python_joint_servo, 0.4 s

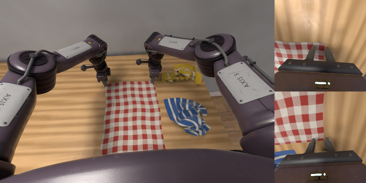R joints 84 7 -124 41 -61 21 43, 625 -150 866, 0 1 -100, 100 -2 0, 34. L joints 81 6 -117 37 -65 16 36, 625 142 866, 0 0 -100, 100 -2 0, 34. Torso joints 813. Base. Head -6 57. Camera 130 -7 1510, 53 -5 -84, -10 -100 0
right.servo_j([1.465, 0.123, -2.163, 0.718, -1.057, 0.365, 0.742])
right.gripper.move(0.034)
left.servo_j([1.419, 0.098, -2.050, 0.638, -1.135, 0.286, 0.620])
left.gripper.move(0.034)
torso.move(0.813)
base.move(0.000, 0.000, 0.000)
head.move(-0.099, 0.999)

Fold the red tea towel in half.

right.servo_j([1.426, 0.042, -2.217, 0.565, -1.055, 0.440, 0.706])
left.servo_j([1.385, 0.009, -2.112, 0.470, -1.128, 0.374, 0.580])
